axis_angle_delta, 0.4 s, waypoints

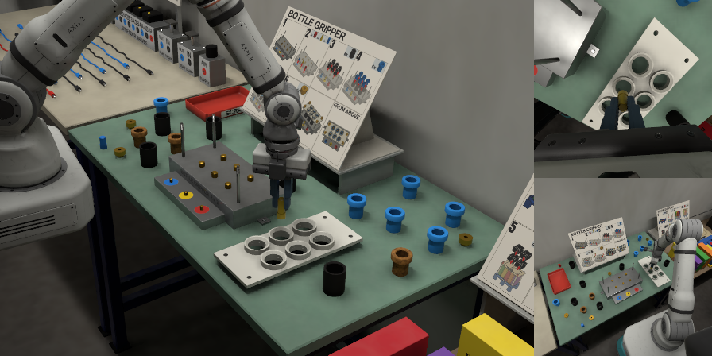R 529 -209 935, 1 0 -100, 73 -68 1, 13. Base. Camera -96 -1336 1731, 40 77 -50, 89 -46 1

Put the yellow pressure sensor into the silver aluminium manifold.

position: -7.9 15.0 -0.1; rotation: 0.01 0.03 -1.00 24.4; gripper: 0.0
